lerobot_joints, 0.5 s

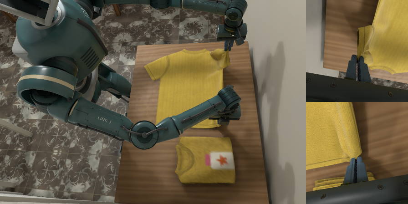R joints 68 18 -71 52 66 -86 -58, 596 -171 54, 0 0 -100, 100 -2 0, 3. L joints 76 8 -64 36 63 -92 -67, 634 150 129, 0 0 -100, -100 1 0, 5. Torso joints 404. Base. Camera 476 -500 921, -18 43 -89, 98 8 -16
{"right_j1.pos": 67.7, "right_j2.pos": 18.4, "right_j3.pos": -70.8, "right_j4.pos": 52.2, "right_j5.pos": 66.1, "right_j6.pos": -86.0, "right_j7.pos": -58.0, "right_grip.pos": 3, "left_j1.pos": 76.4, "left_j2.pos": 8.2, "left_j3.pos": -64.4, "left_j4.pos": 35.8, "left_j5.pos": 63.1, "left_j6.pos": -92.1, "left_j7.pos": -66.5, "left_grip.pos": 4, "t1.pos": 403.8, "forward.pos": 0.0, "left.pos": 0.0, "turn_left.pos": 0.0}

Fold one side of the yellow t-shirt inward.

{"right_j1.pos": 65.5, "right_j2.pos": 23.2, "right_j3.pos": -70.9, "right_j4.pos": 62.7, "right_j5.pos": 63.7, "right_j6.pos": -83.9, "right_j7.pos": -52.6, "right_grip.pos": 3, "left_j1.pos": 71.6, "left_j2.pos": 17.7, "left_j3.pos": -63.8, "left_j4.pos": 58.8, "left_j5.pos": 61.8, "left_j6.pos": -93.9, "left_j7.pos": -55.8, "left_grip.pos": 6, "t1.pos": 403.8, "forward.pos": -0.1, "left.pos": 0.0, "turn_left.pos": 0.0}
